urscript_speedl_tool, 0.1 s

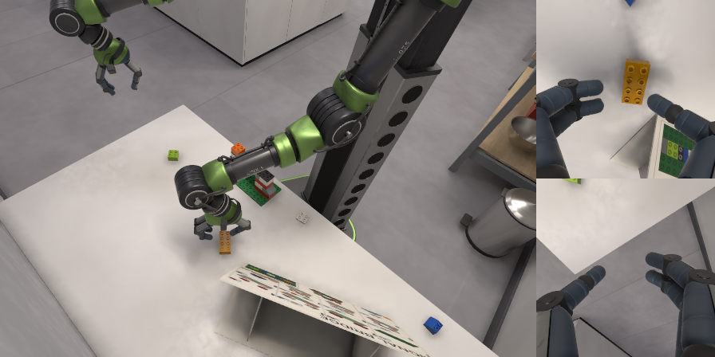R -371 666 812, 1 100 1, -94 1 -34, 46, tips 0 -33 146, 12 31 146, -12 31 146. L -41 817 411, -6 100 -1, 99 6 10, 45, tips 0 31 129, 12 -31 130, -12 -30 131. Base. Camera 1629, 9 80 60, 99 -11 0

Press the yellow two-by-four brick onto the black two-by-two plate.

speedl(in_tool([0.000, 0.000, 0.000, 0.00, 0.00, 0.00]), a=5) # right
rq_move(161) # right
set_thumb([0.000, 0.000, 0.000]) # right
set_index([0.000, 0.000, 0.000]) # right
set_middle([0.000, 0.000, 0.000]) # right
speedl(in_tool([-0.001, 0.012, 0.035, -0.07, 0.05, -0.01]), a=5) # left
rq_move(164) # left
set_thumb([0.000, 0.000, 0.000]) # left
set_index([0.000, 0.000, 0.000]) # left
set_middle([0.000, 0.000, 0.000]) # left
set_base([0.000, 0.000, 0.00])
